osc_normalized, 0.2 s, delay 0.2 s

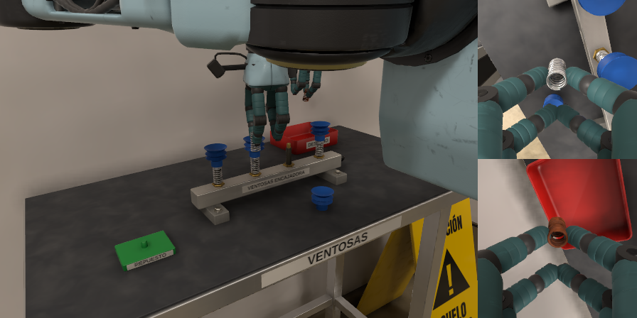R 664 -209 151, 31 1 -95, -90 34 -28, 10, tips 19 -13 130, 19 13 130, -19 6 127, -19 -6 127. L 396 72 151, 0 1 -100, 94 -34 -1, 10, tips 19 13 130, 19 -14 130, -19 -6 128, -19 6 128. Base. Camera -96 381 333, 83 -43 -36, -48 -88 -5

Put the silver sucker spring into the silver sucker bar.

[0.000, -0.003, -0.001, 0.000, 0.000, 0.000, 1.00, 0.000, 0.000, 0.000, 0.000, 0.000, 0.000, 0.000, 0.000, 0.000, 0.000, 0.000, 0.000, 0.134, -0.213, -0.021, 0.000, 0.000, 0.000, 1.00, 0.000, 0.000, 0.000, 0.000, 0.000, 0.000, 0.000, 0.000, 0.000, 0.000, 0.000, 0.000, 0.000, 0.000, 0.000]
